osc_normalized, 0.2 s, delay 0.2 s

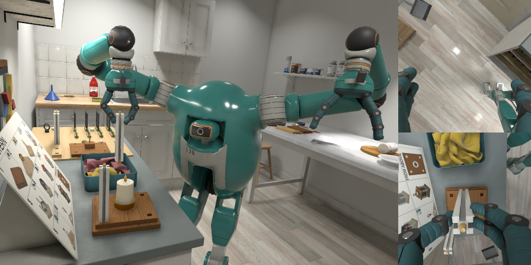R 434 -167 277, -2 0 -100, -71 70 1, 17, tips 0 -19 145, 12 16 146, -12 15 146. L 325 453 339, 30 0 -95, 0 -100 0, 126, tips 0 75 145, 12 -74 147, -12 -74 147. Base. Camera 1094 359 451, -90 -36 -23, -39 92 10

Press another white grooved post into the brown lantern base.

[0.104, 0.277, -0.010, -0.005, 0.005, -0.010, 0.96, 0.000, 0.000, 0.000, 0.000, 0.000, 0.000, 0.000, 0.000, 0.000, 0.000, 0.000, 0.000, 0.000, 0.000, 0.000, -1.00, 0.000, 0.000, 0.000, 0.000, 0.000, 0.000, 0.000, 0.000, 0.000, 0.000, 0.000, 0.000]
